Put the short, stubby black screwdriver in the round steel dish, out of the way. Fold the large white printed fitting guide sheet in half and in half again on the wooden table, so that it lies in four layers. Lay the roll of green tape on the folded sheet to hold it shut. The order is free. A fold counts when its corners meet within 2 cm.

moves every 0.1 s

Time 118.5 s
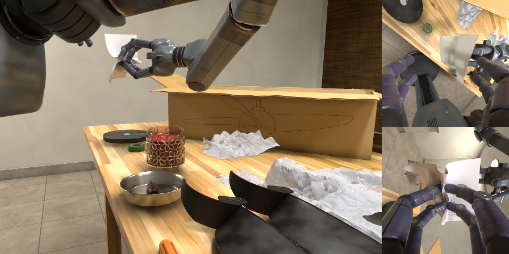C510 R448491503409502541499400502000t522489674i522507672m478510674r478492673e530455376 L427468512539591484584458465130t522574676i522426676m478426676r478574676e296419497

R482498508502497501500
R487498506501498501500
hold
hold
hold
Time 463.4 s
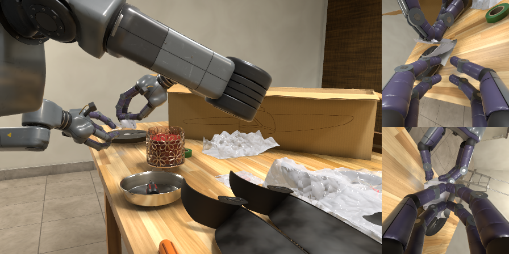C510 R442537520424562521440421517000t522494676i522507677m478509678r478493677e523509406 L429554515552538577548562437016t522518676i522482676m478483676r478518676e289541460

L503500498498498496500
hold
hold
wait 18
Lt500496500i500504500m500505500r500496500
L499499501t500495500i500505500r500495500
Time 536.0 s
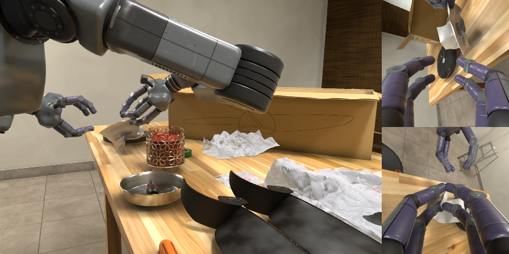C510 R447538514421557522477439576000t522494677i522507678m478501672r478489680e526503396 L408543523566536566494590456044t522532676i522469676m478468676r478531676e261496475

L501494515507513511500t500503500i500496500m500497500r500504500
L503494515507513511500
L504495514507513510500t500503500i500497500m500497500r500503500
L506496512507514510500
L508496512507513510500t500503500i500497500m500497500r500503500
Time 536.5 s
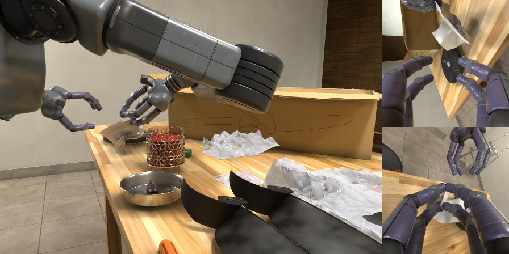C510 R447538514421557522477439576000t522494677i522507678m478501672r478489680e526503396 L410541531573543553466591474053t522536676i522464676m478464676r478536676e260487478

L510497511507513510500
L511498510507513510500t500503500i500497500m500496500r500503500
L513498510507513510500
L515499509507513511500t500503500i500496500m500496500r500504500
L517501508507513511500i500497500r500503500
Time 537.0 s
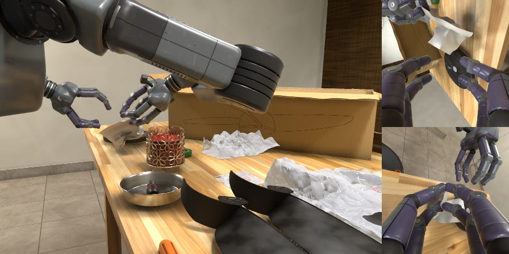C510 R447538514421557522477439576000t522494677i522507678m478501672r478489680e526503396 L417540537576551541446584497060t522539676i522461676m478460676r478539676e264491484

L518501507507513511500t500504500i500496500m500497500r500504500
L520501506507513511500
L522502505507513511500t500504500i500497500m500497500r500503500
L524503504507513511500t500502500
L523504504507512510500
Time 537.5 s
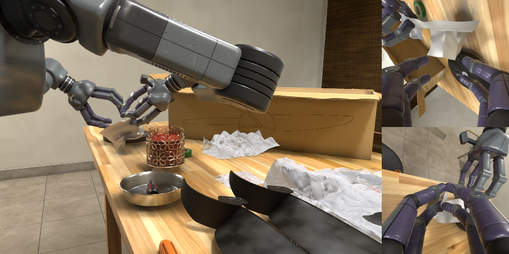C510 R447538514421557522477439576000t522494677i522507678m478501672r478489680e526503396 L429542540574561529433570524069t522544676i522457676m478457676r478544676e275497495

L515502502504507506500r500501500
L504500500501502502500
R499499499
hold
hold
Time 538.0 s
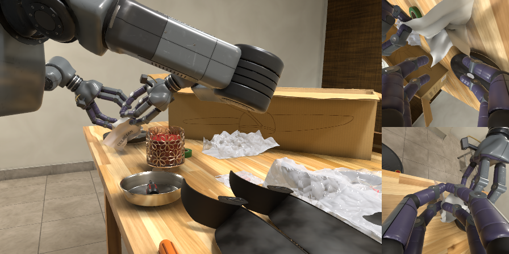C510 R447538513421557522477439576000t522494677i522507678m478501672r478489680e526503396 L432542540572564527431565531069t522544676i522456676m478456676r478544676e279499499

hold
hold
hold
hold
hold
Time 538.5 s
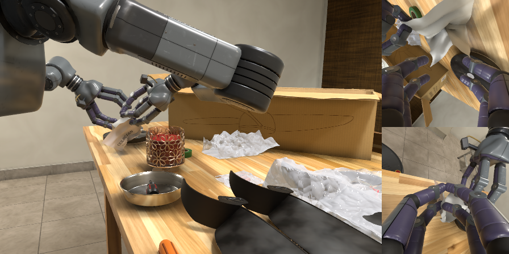C510 R447538513421557522477439576000t522494677i522507678m478501672r478489680e526503396 L432542540572564527431565531069t522544676i522456676m478456676r478544676e279499499

hold
hold
hold
hold
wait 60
L498501498502496498500
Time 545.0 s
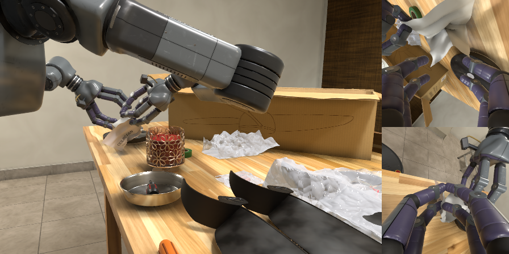C510 R447538514421557522477439576000t522494677i522507678m478501672r478489680e526503396 L432542540572564528431565530069t522544676i522456676m478456676r478544676e279499499

L495502495505491495500
L494501493506490494500
L494501493505490493500
L495502494505490493500
L495502494506490494500e497513488
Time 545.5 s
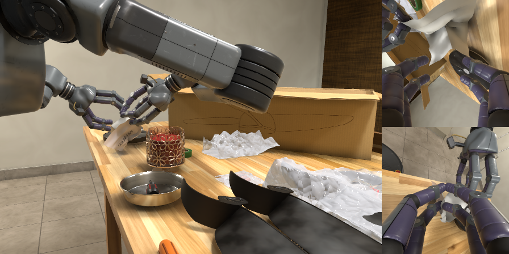C510 R447538513421557522477439576000t522494677i522507678m478501672r478489680e526503396 L429543537571552547433570524069t522544676i522456676m478456676r478544676e276506491

L495502493506490494500
L495502493506490494500
L495502494506490494500
L495503494506490494500
L495503494506491493500
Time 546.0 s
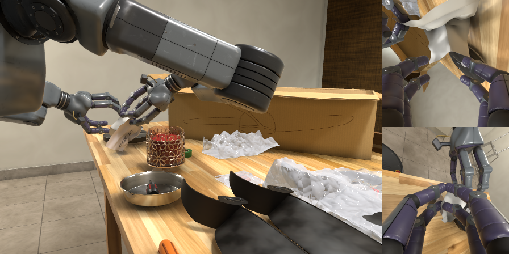C510 R447538513421557522477439576000t522494677i522507678m478501672r478489680e526503396 L426543534566538565437575520069t522544676i522456676m478456676r478544676e276514485

L495502494505491494500
L497501496503494496500
hold
hold
hold
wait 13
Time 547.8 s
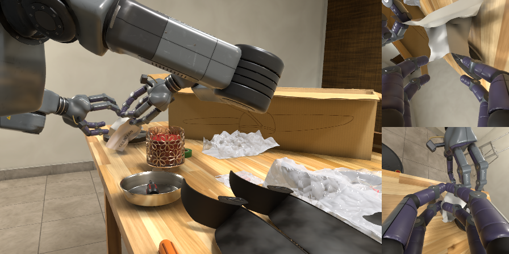C510 R447538513421557522477439576000t522494677i522507678m478501672r478489680e526503396 L425544533563533570440577518069t522544676i522456676m478456676r478544676e277519481

L503504499t500499500i500501500m500501500r500499500
L505507499499499499500
L506508499498499498500t500496499i500506499m500506499r500494499
L506508499498499498500t500497500i500503500m500503500r500497500
L505509499498499498500t500495499i500508499m500507499r500493499
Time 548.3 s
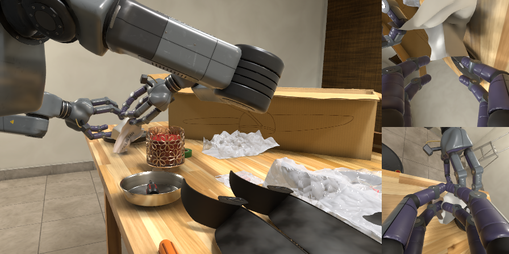C510 R447538513421557522477439576000t522494677i522507678m478501672r478489680e526503396 L427547533563533570441579516063t522541676i522460676m478460675r478541675e279523480

L505507499498499498500t500500501i500501500m500500501r500500501
L503504499t500500501i500499500
Lt500501501
Lr500501500
Lt500495499i500504500m500504500r500495500
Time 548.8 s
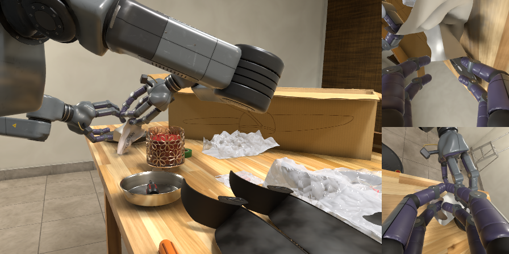C510 R447538513421557522477439576000t522494677i522507678m478501672r478489680e526503396 L429549533563533570442580514062t522541677i522460676m478460676r478540676e281525479

Lt500494499m500505500
Lt500494500i500505500m500505500r500495500
L500500501t500495500i500505500m500505500r500495500
Lt500495500i500505500m500505500r500494500
Lt500495500i500505500m500505500
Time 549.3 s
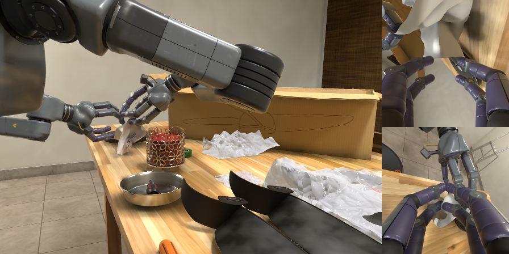C510 R447538513421557522477439576000t522494677i522507678m478501672r478489680e526503396 L429549533563533570442580514045t522532676i522467676m478467676r478532676e281525480

Lt500495500i500505500m500505500r500495500
Lt500495500i500505500m500505500r500495500
Lt500495500i500505500m500505500r500495500
Lt500495500i500505500m500505500r500495500
Lt500495500i500505500m500505500r500495500
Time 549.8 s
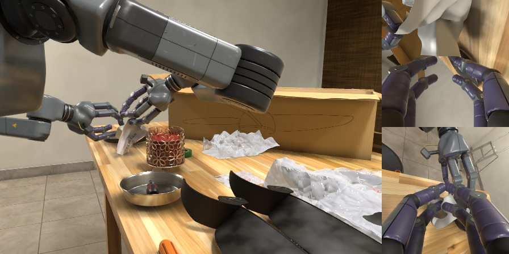C510 R447538513421557522477439576000t522494677i522507678m478501672r478489680e526503396 L429549533563533570442580514031t522524676i522475676m478475676r478525676e281525480

Lt500495500i500504500m500505500r500495500
Lt500495500i500504500m500505500r500495500
Lt500495500i500504500m500505500r500495500
Lt500495500i500504500m500505500r500495500
Lt500495500i500504500m500505500r500494500
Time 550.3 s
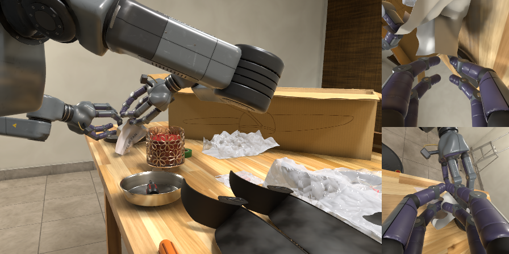C510 R447538513421557522477439576000t522494677i522507678m478501672r478489680e526503396 L429549533563533570442580514017t522517676i522481676m478482676r478518676e281525480

Lt500495500i500504500m500505500r500494500
Lt500495500i500504500m500505500r500494500
Lt500495500i500505500m500506500r500494500
Lt500495500i500505500m500506500r500494500
Lt500495500i500505500m500506500r500494500
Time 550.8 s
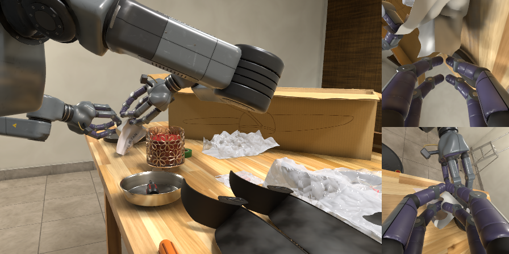C510 R447538513421557522477439576000t522494677i522507678m478501672r478489680e526503396 L429549533563533570442580514003t522509676i522487676m478490676r478509676e281525480

Lt500495500i500505500m500506500r500494500
Lt500495500i500505500m500506500r500494500
Lt500495500i500505500m500507499r500494499
Li500506500
Li500507499m500507498
L501500501i500509499
Lt500493497i500509496m500510496r500490496
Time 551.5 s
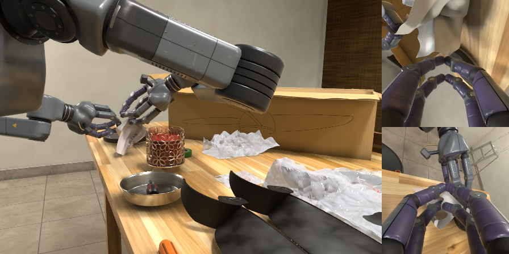C510 R447538513421557522477439576000t522494677i522507678m478501672r478489680e526503396 L429549533563533570442580514000t522506678i522490678m478492678r478508678e281525480

L500499501t500487493i500518491m500519491r500481491
Lt500481489i500526485m500527485r500472485
Lt500480489i500528485m500529484r500470484
L500500501i500528485r500471484
hold
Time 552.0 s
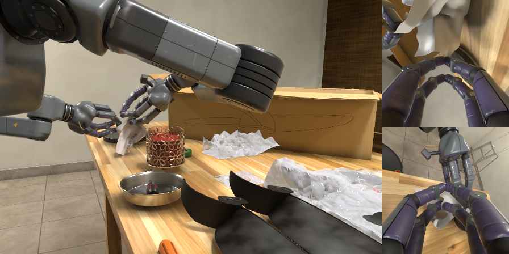C510 R447538513421557522477439576000t522494677i522507678m478501672r478489680e526503396 L429549534563533570442580514000t522504676i522491677m478493677r478506677e281525480

hold
hold
L500500501
hold
hold
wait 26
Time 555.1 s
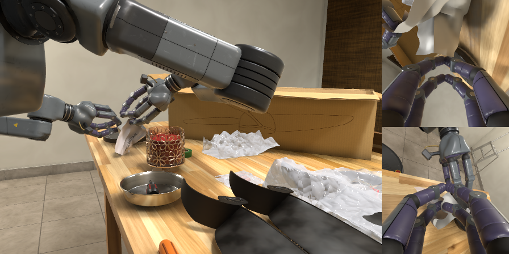C510 R447538513421557522477439576000t522494677i522507678m478501672r478489680e526503396 L429549534563533570442580514000t522504676i522491677m478493677r478506677e281525480

L494496501t500482491i500526486m500527485r500473485
L487492502t500489494i500518491m500518490r500482490
L484492502t500505498i500501497m500499497r500501497
L485492502t500503500i500502499m500500499r500501499
L485492502t500510500i500493499m500491499r500509499
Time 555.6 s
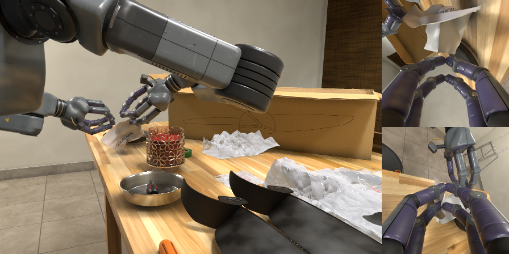C510 R447538513421557522477439576000t522494677i522507678m478501672r478489680e526503396 L422545535563533570442580514000t522508676i522491676m478491676r478508676e275518479

L485492502t500504500i500496500m500496500r500504500
L485492503t500511500i500489500m500489500r500512500
L486493502t500512500i500488500m500488500r500512500
L492496501r500511500
hold
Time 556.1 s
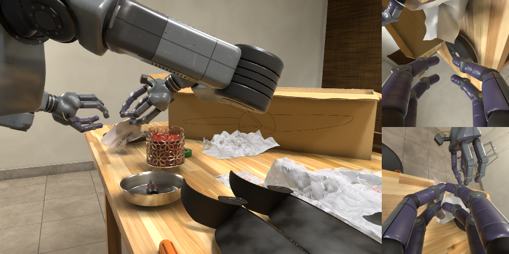C510 R447538513421557522477439576000t522494677i522507678m478501672r478489680e526503396 L415542536563533570442580514028t522524676i522477676m478477676r478523676e268509479

hold
hold
hold
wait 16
R499500499 L499500504493502502500t500501500i500499500m500499500r500501500
R499500497 L499500507486503505500t500502500i500498500m500498500r500502500
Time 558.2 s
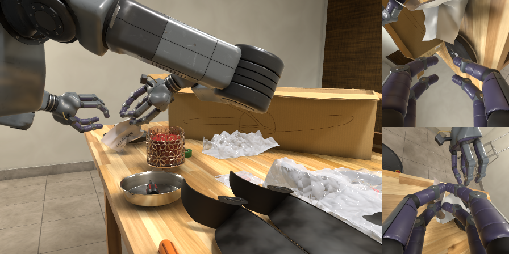C510 R447538513421557522477439576000t522494677i522507678m478501672r478489680e526503396 L415542536563537568441580511030t522525676i522476676m478475676r478525676e268507480

R499500496 L499501507484504506500
R499500497 L500502506483504506500t500502500i500497500m500498500r500502500
R499500497 L501502506483503506500i500498500
R499500497 L502503506483503506500t500502500i500498500m500498500r500502500
R499500497 L502504506483504506500t500501500
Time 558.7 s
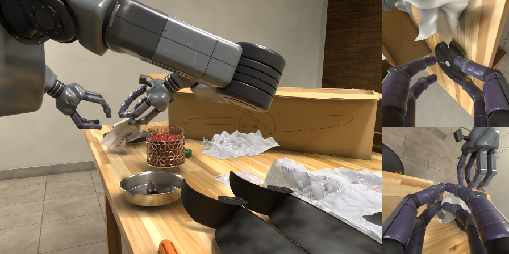C510 R447538511421557522477439576000t522494677i522507678m478501672r478489680e527503394 L416544540562562548433574491036t522528676i522473676m478473676r478527676e269500487

R499500497 L503504506483504506500t500502500i500498500m500498500r500502500
L504505506483503506500e514496519
L506506505482504506500t500502500i500498500m500498500r500502500
L506507505482504506500
L507507505483504506500t500502500i500498500m500498500r500502500
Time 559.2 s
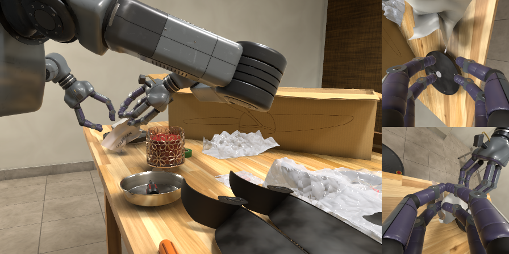C510 R446538511421557522477439576000t522494677i522507678m478501672r478489680e527502394 L418548542557579521425561474041t522530676i522470676m478470676r478530676e277499496

L508508505483504506500t500501500
L509508505483503506500t500502500i500498500m500498500r500502500
L510509505483503506500t500501500
L509509504484504506500
L506505502490503503500
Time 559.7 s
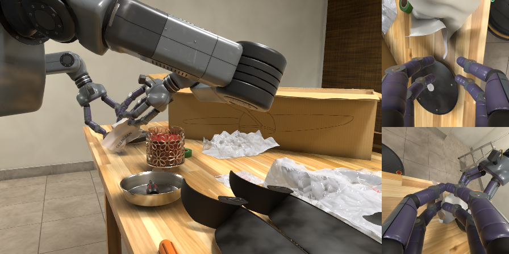C510 R446538511421557522477439576000t522494677i522507678m478501672r478489680e527502394 L423553544548587490417542463045t522532676i522468676m478468676r478532676e292504506

hold
hold
hold
hold
hold
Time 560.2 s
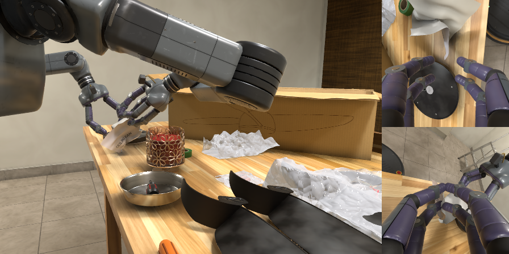C510 R446538511421557522477439576000t522494677i522507678m478501672r478489680e527502394 L423553544548587487417541463045t522532676i522468676m478468676r478532676e293504507

hold
hold
hold
hold
hold
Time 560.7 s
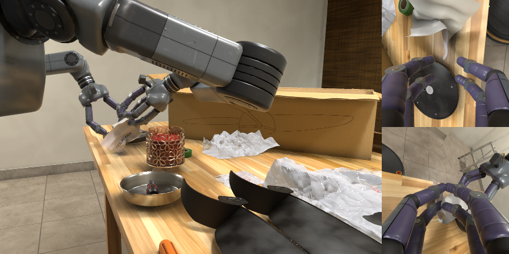C510 R446538511421557522477439576000t522494677i522507678m478501672r478489680e527502394 L423553544548587487417541463045t522532676i522468676m478468676r478532676e293504507

hold
hold
hold
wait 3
L503503497
L505507494t500499500r500499500
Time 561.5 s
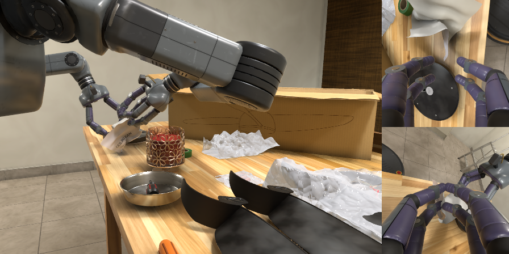C510 R446538511421557522477439576000t522494677i522507678m478501672r478489680e527502394 L424554543548587487417541463045t522532676i522468676m478468676r478532676e293505507

L506508493
L506507494i500501500m500501500
L507507495
L507508494
L506508494
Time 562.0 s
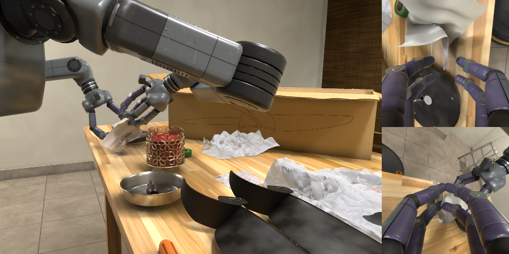C510 R446538511421557522477439576000t522494677i522507678m478501672r478489680e527502394 L428559539548587487416541463043t522531676i522469676m478469676r478531676e296507507

L505507495
L503503497
L501501498
hold
L500500500t500495500i500504500m500505500r500495500
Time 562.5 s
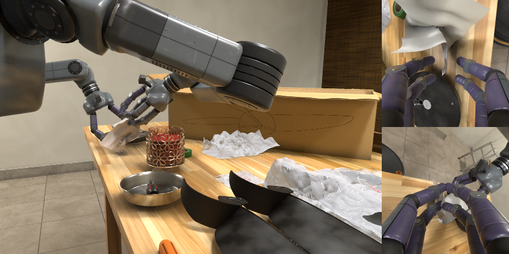C510 R446538511421557522477439576000t522494677i522507678m478501672r478489680e527502394 L429560538548587487417541463043t522531676i522469676m478469676r478531676e296508507

Lt500494500i500505500r500494500
Lt500494500i500505500m500505500r500494500
Lt500494500i500505500m500505500r500494500
Lt500494500i500505500m500505500r500494500
Lt500494500i500505500m500505500r500494500
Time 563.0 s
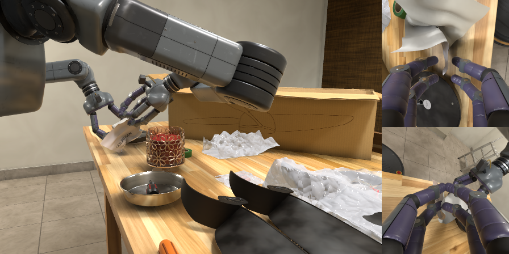C510 R446538511421557522477439576000t522494677i522507678m478501672r478489680e527502394 L429560538548587487417541463025t522521676i522477676m478477676r478522676e296508507

Lt500494500i500505500m500505500r500494500
Lt500495500i500505500m500505500r500494500
Lt500495500i500505500m500505500r500494500
Lt500494500i500505500m500505500r500494500
Lt500495500i500505500m500505500r500494500
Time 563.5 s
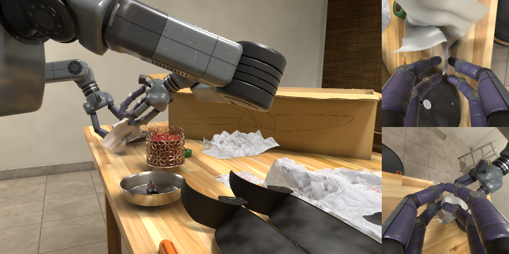C510 R446538511421557522477439576000t522494677i522507678m478501672r478489680e527502394 L429560538548587487417541463009t522512676i522484676m478484676r478513676e296508507

Lt500494500i500505500m500505500r500494500
Lt500494500i500505500m500505500r500494500
Lt500494500i500505500m500506500r500494500
Lt500494500i500505500m500506500r500494500
Li500506500m500506500r500494500
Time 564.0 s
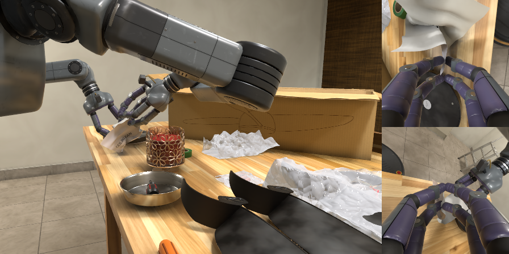C510 R446538511421557522477439576000t522494677i522507678m478501672r478489680e527502394 L429560538548587487417541463000t522506677i522488677m478490677r478507677e296508507

Li500507499m500507499r500495499
Li500503498m500508498
Lt500490495i500511495m500511495r500487494
Lt500485493i500519491m500519491r500479490
Lt500481490i500526487m500525486r500473485
Li500527487
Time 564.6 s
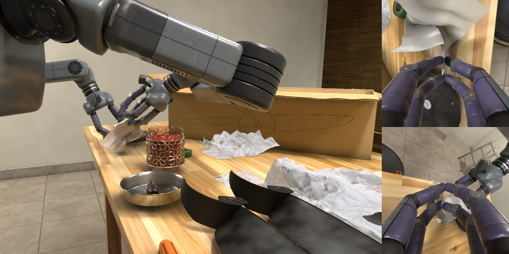C510 R446538511421557522477439576000t522494677i522507678m478501672r478489680e527502394 L429560538548587487417541463000t522505677i522488677m478492677r478505677e296508507

Lt500481490r500473485
Lt500480490i500527487m500525487
Li500528486m500526486
Lt500480489r500472484
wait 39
R502500499503498499500 L498498500497495501500
R505500498506496498500 L495496499494491501500
R506500497507495498500 L494495499494490501500
R505500497508494498500 L494495499493489501500
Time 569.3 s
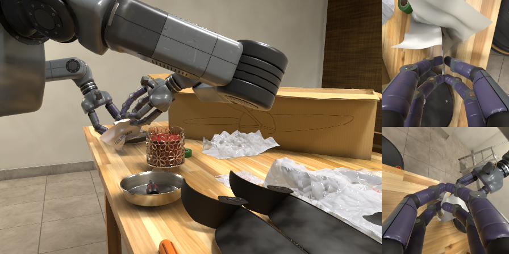C510 R448538510421557522471433568000t522494677i522507678m478501672r478489680e527502392 L427559538548587487422536449000t522505677i522488677m478492677r478505677e295508506

R505500498508494498500 L494495499493489501500
R506500498507495498500 L495495499493490501500
R506500498507495498500 L495495499493490500500
R505500498508494497500 L494495498493490501500
R505500498508494497500 L494495498493490501500
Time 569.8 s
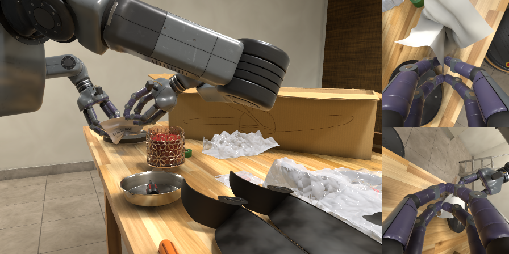C510 R451538509421557522461425554000t522494677i522507678m478501672r478489680e527501391 L424556537550585485434527430000t522505677i522488677m478492677r478505677e292507505

R506500498507495498500 L495494499493490501500
R506501498507495498500 L495495499492490501500
R506501498507495498500 L495495498492490501500
R506500498507495498500 L495495498493490501500
R506500498508494498500 L495494499493490501500e494494499
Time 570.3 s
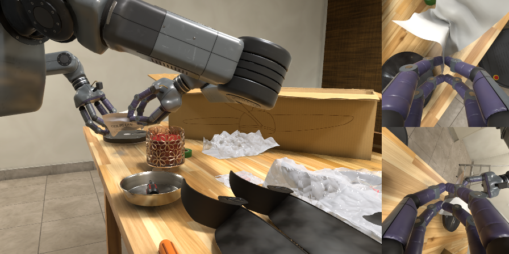C510 R455538508421557522454420539000t522494677i522507678m478501672r478489680e527501389 L421553536551584483449515415000t522505677i522488677m478492677r478505677e289506503

R506500498508494498500 L495494498492490501500e495494499
R506501499507495498500 L495494498492490501500e496495499
R506501499507495497500 L495495498493491502500
R506500498507495497500 L495495498493491502500
R507499499508495498500 L495494498492490501500
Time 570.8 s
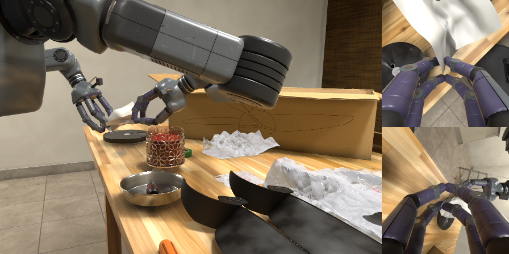C510 R458538507421557522447418522000t522494677i522507678m478501672r478489680e527500388 L419550535553583481465500406000t522504677i522488677m478492677r478505677e286503503

R506500499507495498500 L495495498493491501500
R504500499504497498500 L497497500496495501500
hold
hold
L499500500500500500500
hold
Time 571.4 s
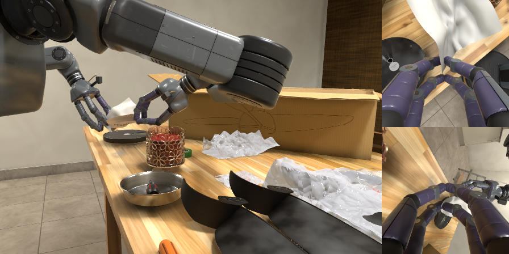C510 R459538507421557522445418515000t522494677i522507678m478501672r478489680e527500387 L418549535553582480472495404000t522504677i522488677m478492677r478505677e285502502

hold
hold
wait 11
L499499500496497500500
L497499499493494500500t501477488i500533483m500531483r500468481
L496499499492493500500t501476487i500534482m500532482r500467480
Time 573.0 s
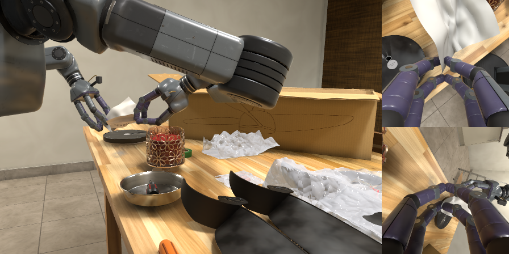C510 R459538507421557522445418515000t522494677i522507678m478501672r478489680e527500387 L417548534554581478476490403000t522504677i522489677m478492677r478505677e284502502

L496498499491493500500
L497498499491493500500
L497499499491494501500
L496499499491494501500
L496498499491493501500
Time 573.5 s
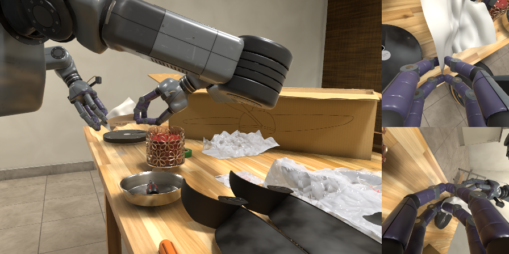C510 R459538507421557522445418515000t522494677i522507678m478501672r478489680e527500387 L416548533557577472488474404000t522505677i522489677m478492677r478505677e283502501

L496498499491493501500
L496498499491494501500
L496498499491494501500
L496498500490494502500
L496498500490494502500
